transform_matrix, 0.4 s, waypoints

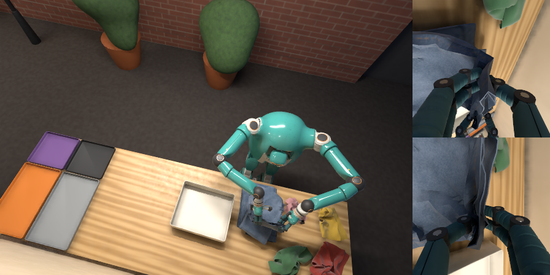R 583 -72 997, 51 26 -82, 85 -1 52, 1, tips 0 -12 145, 12 6 147, -12 7 147. L 583 69 999, 48 -38 -79, 85 0 52, 0, tips 0 12 145, 12 -6 147, -12 -5 147. Base. Camera 893 -417 2483, -48 -6 -87, -22 97 5
right matrix: -0.131 0.851 0.508 0.583 0.966 -0.006 0.259 -0.072 0.223 0.525 -0.822 0.997; gripper: 0.001; thumb: 0.000 -0.012 0.145; index: 0.012 0.006 0.147; middle: -0.012 0.007 0.147
left matrix: 0.202 0.853 0.482 0.583 0.925 -0.004 -0.380 0.069 -0.322 0.522 -0.790 0.999; gripper: 0.000; thumb: 0.000 0.012 0.145; index: 0.012 -0.006 0.147; middle: -0.012 -0.005 0.147
base: 0.000 0.000 0.000

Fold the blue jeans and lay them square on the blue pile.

right matrix: -0.139 0.831 0.538 0.552 0.965 -0.007 0.260 -0.074 0.220 0.556 -0.801 1.057; gripper: 0.000; thumb: 0.000 0.014 0.132; index: 0.012 -0.015 0.135; middle: -0.012 -0.015 0.136
left matrix: 0.214 0.830 0.515 0.550 0.926 -0.004 -0.379 0.066 -0.312 0.557 -0.769 1.055; thumb: 0.000 -0.016 0.130; index: 0.012 0.016 0.135; middle: -0.012 0.017 0.135
